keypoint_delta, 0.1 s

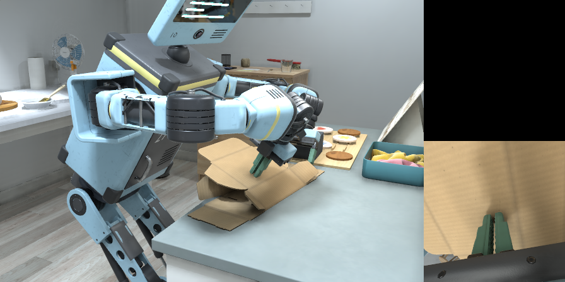R 123 382 1079, -38 87 31, 68 49 -54, 5. L 262 430 1270, -28 85 -45, 83 -2 -56, 89. Base. Camera 447, 0 27 96, 100 -1 0

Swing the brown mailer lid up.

R512495491479480515482490512 L504513497497507506489496510
